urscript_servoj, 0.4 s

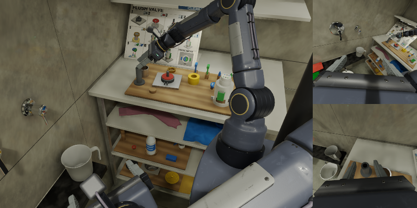R joints 38 26 3 90 46 36 82, 564 -431 123, 70 28 -65, 37 -93 0, 52. L joints 43 -25 -7 124 50 77 80, 310 285 294, 68 -59 -44, -59 -79 17, 110. Torso joints 506. Base. Camera 116 498 707, 29 -72 -63, -93 -36 -1
servoj([0.6580, 0.4475, 0.0470, 1.5766, 0.8109, 0.6277, 1.4369]) # right
rq_move(134) # right
servoj([0.7587, -0.4350, -0.1201, 2.1602, 0.8742, 1.3398, 1.4030]) # left
rq_move(0) # left
set_torso([0.506])
set_base([0.000, 0.000, 0.0000])

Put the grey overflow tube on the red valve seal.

servoj([0.6988, 0.5302, 0.0905, 1.5878, 0.8807, 0.5610, 1.3235]) # right
set_base([0.000, 0.000, 0.0006])
